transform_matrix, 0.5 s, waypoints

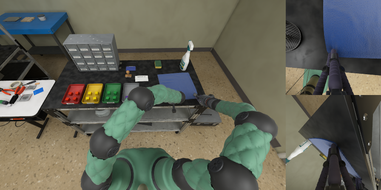R 553 -475 18, 72 5 -69, -69 -5 -73, 5. L 540 -227 17, 50 3 -86, 49 -83 25, 4. Camera 46 -5 790, 57 -1 -82, -3 -100 0
right matrix: 0.071 -0.687 0.723 0.553 -0.998 -0.048 0.052 -0.475 -0.001 -0.725 -0.689 0.018; gripper: 0.005
left matrix: 0.710 0.491 0.505 0.540 0.552 -0.833 0.034 -0.227 0.437 0.254 -0.863 0.017; gripper: 0.004

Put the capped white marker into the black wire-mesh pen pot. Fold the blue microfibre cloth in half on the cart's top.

right matrix: 0.069 -0.827 0.558 0.466 -0.998 -0.056 0.040 -0.487 -0.002 -0.559 -0.829 0.135; gripper: 0.000
left matrix: 0.754 0.510 0.415 0.454 0.562 -0.827 -0.005 -0.240 0.341 0.237 -0.910 0.134; gripper: 0.002
